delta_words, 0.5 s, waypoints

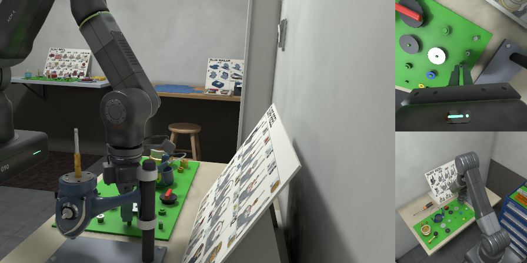R -133 346 631, 0 100 0, 37 0 -93, 8. Base. Camera 373, 1 25 97, 100 -5 0

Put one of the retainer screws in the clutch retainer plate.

R left 42 up 186 near 49 ccw 10 close 1 B500500500
